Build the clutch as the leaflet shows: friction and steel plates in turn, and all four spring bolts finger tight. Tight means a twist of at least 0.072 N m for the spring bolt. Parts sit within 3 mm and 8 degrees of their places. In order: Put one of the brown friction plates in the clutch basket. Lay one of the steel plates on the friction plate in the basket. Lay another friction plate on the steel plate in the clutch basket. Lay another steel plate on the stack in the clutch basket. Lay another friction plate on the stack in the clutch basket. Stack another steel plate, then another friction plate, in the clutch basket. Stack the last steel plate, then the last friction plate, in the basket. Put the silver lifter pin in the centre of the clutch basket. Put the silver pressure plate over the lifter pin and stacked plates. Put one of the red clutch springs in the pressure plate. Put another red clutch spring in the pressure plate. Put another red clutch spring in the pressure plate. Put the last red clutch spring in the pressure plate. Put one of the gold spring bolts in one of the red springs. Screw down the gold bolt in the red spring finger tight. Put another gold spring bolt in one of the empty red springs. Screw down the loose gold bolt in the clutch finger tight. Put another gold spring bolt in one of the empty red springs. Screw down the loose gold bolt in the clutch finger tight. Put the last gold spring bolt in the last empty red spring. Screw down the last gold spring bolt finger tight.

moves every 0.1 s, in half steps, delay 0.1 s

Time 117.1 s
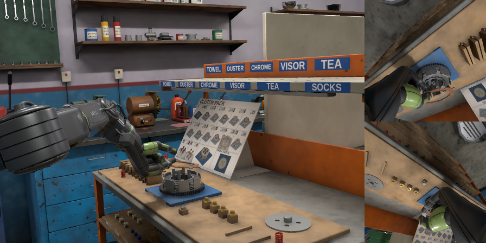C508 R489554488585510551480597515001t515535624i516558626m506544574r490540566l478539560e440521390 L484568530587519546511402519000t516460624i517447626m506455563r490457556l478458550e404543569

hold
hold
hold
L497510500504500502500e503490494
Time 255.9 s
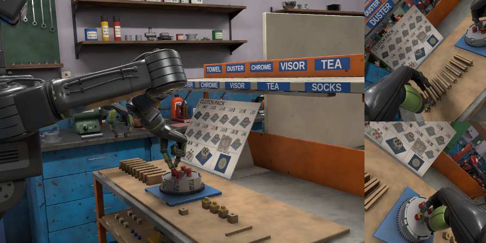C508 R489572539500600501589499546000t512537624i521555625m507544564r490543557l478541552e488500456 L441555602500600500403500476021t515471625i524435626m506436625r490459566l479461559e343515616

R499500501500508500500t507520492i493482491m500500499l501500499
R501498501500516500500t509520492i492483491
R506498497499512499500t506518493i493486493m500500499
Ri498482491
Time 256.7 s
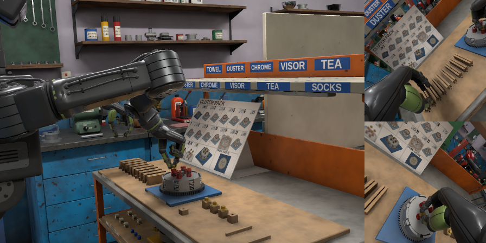C508 R488573539500600501592500539000t512539623i521555625m507545563r490543556l478542551e487501458 L441555602500600500403500476021t515471625i524435626m506436625r490459566l479461559e343514616

Rt498499500i499501500
Rt500497500i500503500
Rt500496499i500506500
Rt502495500i498507500m500499505r500499502l500500503
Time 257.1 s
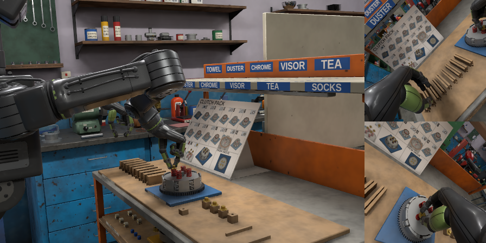C508 R489572539500600500592500539001t510535624i519557625m507545563r490543556l478542551e487501458 L441555602500600500403500476021t515471625i524435626m506436625r490459566l479461559e343514616

Rt504495500i498507500m500499506r500498506l500499503
R496496501500500500500t504497501i497503500m500500506r500499505l501498506
Ri497500500m499500506l500499503
R499494499500494500500i498499500m499499505r500500502l500500503
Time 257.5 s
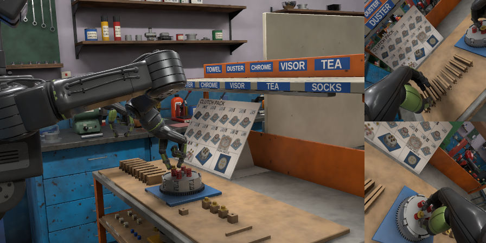C508 R489573538500600500592500539009t514530624i517564625m507544569r490541561l479540555e487501458 L441555602500600500403500476021t515471625i524435626m506436625r490459566l479461559e343515616

R500494497500482500500m500500502r500500502l500500502
R500496497500450500500m500500502r500500502e507496458
R500496497500420500500r500500502l500500501
R500496497501412501500l500500501e506500442
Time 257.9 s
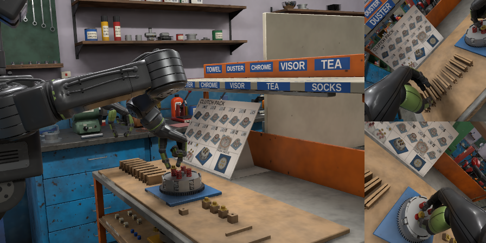C508 R489572539500600499583500556009t515530624i515564625m506544573r490541564l478540558e488500454 L441555602500600500403500476021t515471625i524435626m506436625r490459566l479461559e343515616

R497500497501416501500r500499501e501492458
R499498499500424500500r500499501
R500498500500432500500l501499501
R500498500503438500500r500500501
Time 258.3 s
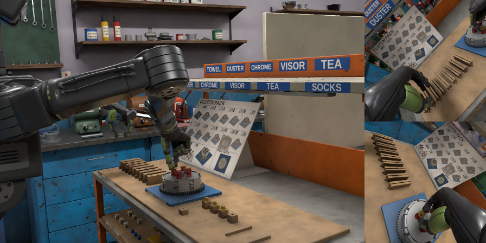C508 R489572539500600499534501594009t515530624i515564625m506544574r490540565l478540559e489499444 L441555602500600500403500476021t515471625i524435626m506436625r490459566l479461559e343515616

R499498499503448500500
R500498497501470501500
hold
hold
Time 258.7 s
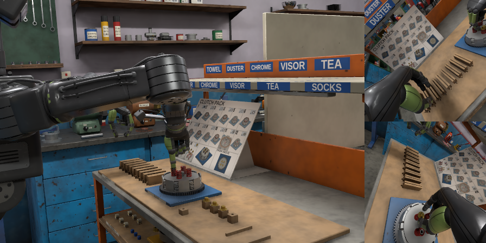C508 R489572539500600500499500600009t515530624i515564625m506544574r490540566l479539560e490504442 L441555602500600500403500476021t515471625i524435626m506436625r490459566l479461559e343515616

Rt500502500i500498500
Rt500505500i500496500
Ri500495500
Rt500505500i500495500
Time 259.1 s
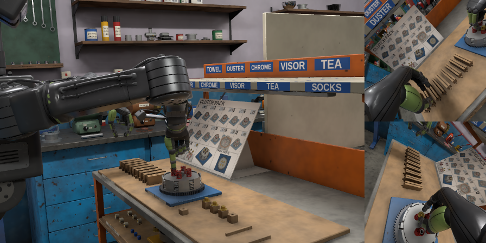C508 R489572539500600500499500600004t515533624i515561625m506544574r490540566l479539560e490504442 L441555602500600500403500476021t515471625i524435626m506436625r490459566l479461559e343515616

Rt500501500i500495500
Rt500499500i500495500
Ri501494500
Rt501507498i501494498
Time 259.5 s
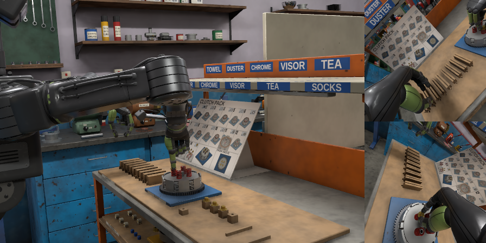C508 R489572539500600500499500600002t515533625i516556626m506544574r490540566l479539560e490504442 L441555602500600500403500476021t515471625i524435626m506436625r490459566l479461559e343515616

Rt501516495i502487494m500500497r500500497l500500498
R500500494500512500500t503523492i504481490
R500500494500528500500t502522492i504480491m500500497r500500497l501500497
R500500497501538499500i504480491m500500497r500500497
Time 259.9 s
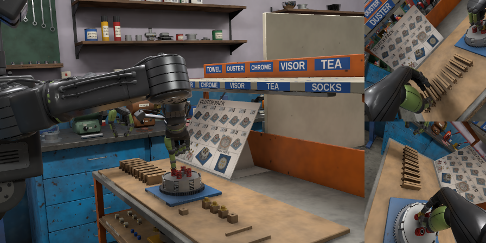C508 R489572539499600500505500600000t515536624i516555625m506544572r490540564l479539558e490503442 L441555602500600500403500476021t515471625i524435626m506436625r490459566l479461559e343515616

R500500497501540499500m500500497r500500497l501501497
R502500496500540500500t505521492m500500497r500500497
R502500496500540500500m500500497r500500497l500500498
R502500496500528500500m500500497r500500497l500500498
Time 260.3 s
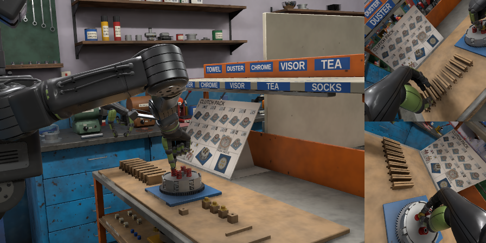C508 R489572539500600501534499594000t512536624i516554625m506544568r491540560l479540555e489499443 L441555602500600500403500476021t515471625i524435626m506436625r490459566l479461559e343515616

hold
Rt509521492i504481492m500500497r499501498l500501498
hold
hold
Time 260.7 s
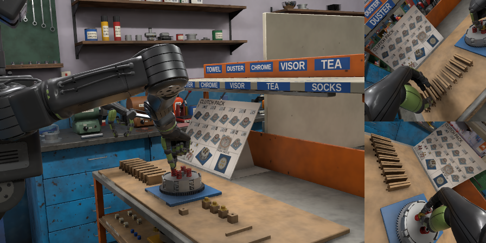C508 R489572539500600501542499591000t511536624i516554625m506544565r490540557l479540552e489499444 L441555602500600500403500476021t515471625i524435626m506436625r490459566l479461559e343515616

R503500494499508499500i504482492m500501498r500501499l500501499
R504500493499518501500
R504500493499516501500
Rt510522492r500502499
